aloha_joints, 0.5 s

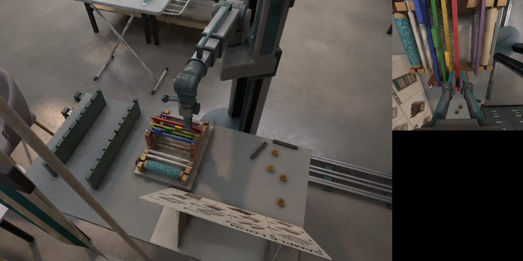R joints -57 97 66 66 0 -97 -92, 371 491 190, 0 0 -100, -52 -86 0, 7. Torso joints 704. Base. Camera 491 1188 1109, -13 -58 -81, -97 22 -1
[-0.992, 1.696, 0.066, 0.066, 0.000, -1.698, -1.605, 0.07, 0.704, 0.000, 0.000, 0.000]

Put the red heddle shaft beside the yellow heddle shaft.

[-0.996, 1.689, 0.064, 0.064, -0.006, -1.680, -1.601, 0.00, 0.704, 0.000, 0.000, 0.000]
